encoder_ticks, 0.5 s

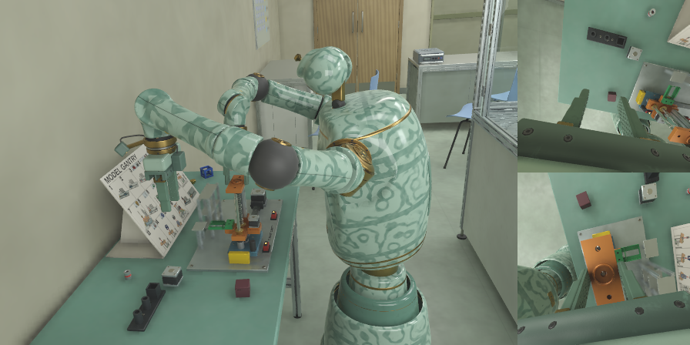R joints 127 0 -90 93 -95 91 -24, 408 123 232, 1 22 -97, 100 0 1, 44. L joints 147 59 -114 90 -117 131 -19, 503 386 297, 1 0 -100, 0 -100 0, 46. Torso joints 214. Base. Camera 142 1220 704, 17 -91 -37, -99 -15 -8
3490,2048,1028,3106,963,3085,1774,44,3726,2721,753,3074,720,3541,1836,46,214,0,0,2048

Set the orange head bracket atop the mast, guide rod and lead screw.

3483,2049,1024,3112,958,3077,1781,34,3726,2721,753,3074,720,3541,1836,46,214,0,0,2048
